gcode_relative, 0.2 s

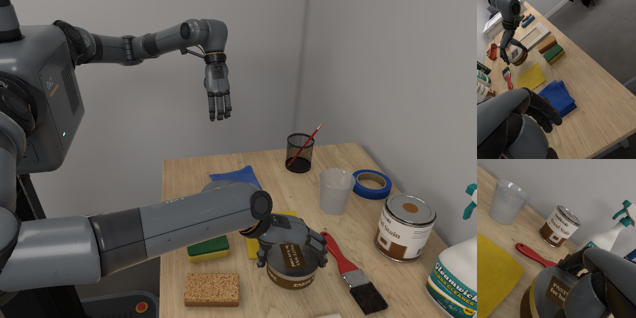R 576 -321 75, 14 -1 -99, 99 0 14, 96, tips 17 -12 122, 29 107 123, 6 108 124, -18 103 121. L 478 188 171, -1 20 -98, -7 98 20, 50, tips 17 -13 124, 27 -80 125, 6 -80 124, -16 -80 121. Camera 392 -789 642, 14 82 -55, 99 -16 0

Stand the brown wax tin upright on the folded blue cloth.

T1 G91 G1 X0.1 Y-0.1 Z3.7 A0.0 B0.0 C0.0 S87.6
T2 G91 G1 X0.0 Y0.0 Z0.0 A0.0 B0.0 C0.0 S50.8
